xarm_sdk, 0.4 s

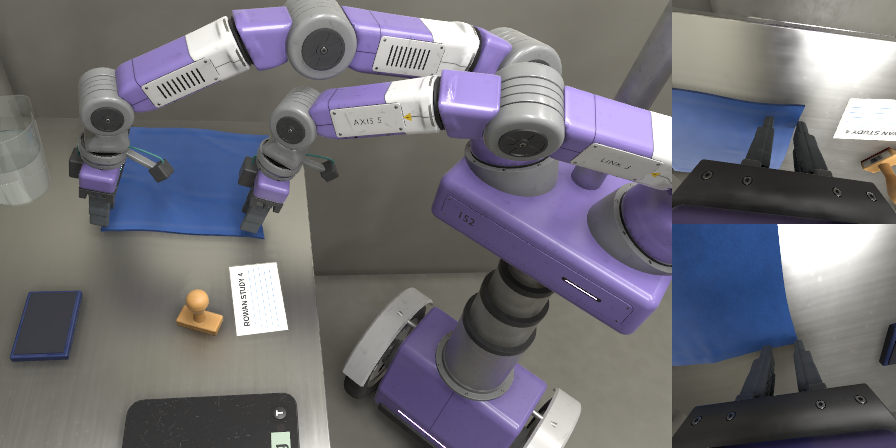R 538 -577 32, 14 -15 -98, 76 65 0, 28. L 381 -395 34, 20 -23 -95, 76 66 0, 28. Camera 843 63 762, -56 -35 -75, -63 77 11
right.set_servo_cartesian([538.1, -576.8, 32.0, 179.7, 11.7, 130.9])
right.set_gripper_position(252)
left.set_servo_cartesian([381.0, -395.1, 33.5, 179.9, 17.8, 130.9])
left.set_gripper_position(254)

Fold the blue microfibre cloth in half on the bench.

right.set_servo_cartesian([540.0, -575.2, 12.9, 179.7, 12.2, 130.9])
left.set_servo_cartesian([382.8, -394.5, 14.0, 180.0, 17.8, 131.0])
